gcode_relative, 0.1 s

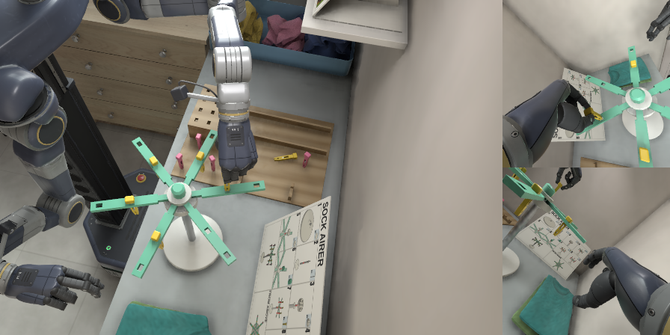R 255 -476 1051, 59 -2 -81, 80 21 57, 70, tips 15 4 125, 24 89 126, 6 89 125, -10 40 66, -21 39 60. L 489 -184 1174, -7 -3 -100, -41 91 0, 4, tips 15 -32 124, 16 -58 125, 7 -44 65, -10 -42 57, -21 -41 52. Base. Camera 623 -575 1893, -10 50 -86, 97 25 3

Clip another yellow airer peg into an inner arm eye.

T1 G91 G1 X0.0 Y0.0 Z0.0 A0.0 B0.0 C0.0 S70.7
T2 G91 G1 X0.0 Y-0.5 Z-2.0 A0.0 B0.0 C0.0 S0.0
